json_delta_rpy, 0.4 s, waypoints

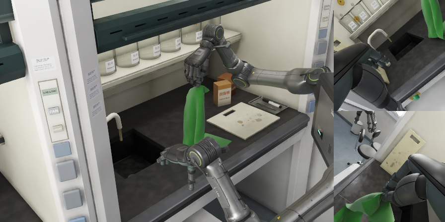R 624 -323 379, 10 13 -99, 59 79 17, 0, tips 18 45 150, 24 60 149, 4 59 149, -15 58 145, -33 60 130. L 686 203 279, 15 -20 -97, -55 80 -25, 114, tips 18 13 147, 25 -124 148, 5 -125 149, -15 -125 145, -33 -123 122. Camera 621 1296 1117, 8 -88 -47, -100 -7 -5

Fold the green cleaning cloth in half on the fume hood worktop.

{"right": {"position": {"x": -14.9, "y": -22.2, "z": 76.2}, "rotation": {"roll": 4.0, "pitch": -2.8, "yaw": -0.1}, "thumb": {"thumb_x": 1.4, "thumb_y": 19.5, "thumb_z": -6.2}, "index": {"index_x": -0.3, "index_y": -6.1, "index_z": -2.6}, "middle": {"middle_x": 0.9, "middle_y": -3.5, "middle_z": -1.5}, "little": {"little_x": -0.4, "little_y": 0.8, "little_z": -0.8}}, "left": {"position": {"x": 0.3, "y": -0.1, "z": -0.1}, "index": {"index_x": 0.1, "index_y": 0.0, "index_z": 0.0}}}
